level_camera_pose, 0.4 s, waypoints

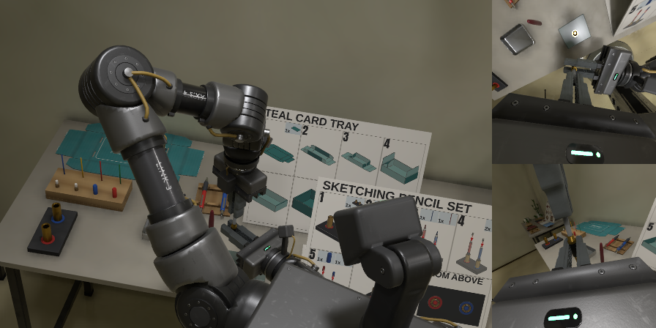R 52 1026 989, -72 0 70, 70 1 72, 10. L 61 962 981, 0 100 0, 66 0 -75, 6. Base. Camera 1950, 6 65 76, 100 -9 0
R513756497428500570570501572010 L515740495500600500566500425006 B500500500

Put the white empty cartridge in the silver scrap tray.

R513756497428500570570501572006 L515739495500600500566500425005
